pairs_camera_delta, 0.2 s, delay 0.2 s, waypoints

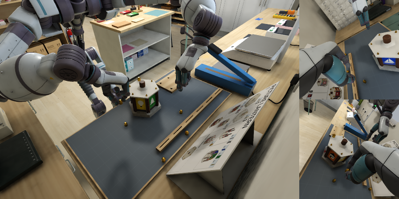R -122 2 673, 9 74 66, 86 -39 32, 2, tips 22 42 153, 25 72 155, 9 55 79. L 147 -65 700, 5 77 64, 57 -55 61, 16, tips 22 -32 154, 23 -83 155, 8 -54 93. Base. Camera 610, -7 -75 -66

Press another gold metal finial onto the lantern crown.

R: position x=+16 y=-76 z=+64 rotation rx=+0.2 ry=+0.0 rz=-0.1 grip=-2 thumb thumb_x=+1 thumb_y=+10 thumb_z=-3 index index_x=+1 index_y=-10 index_z=-3 middle middle_x=+0 middle_y=+0 middle_z=+0 | L: position x=+0 y=+0 z=+0 grip=-1 thumb thumb_x=+0 thumb_y=+0 thumb_z=+0 index index_x=+0 index_y=+0 index_z=+0 middle middle_x=+0 middle_y=+1 middle_z=+0 | base forward=+0 left=+0 turn_left=+0.0
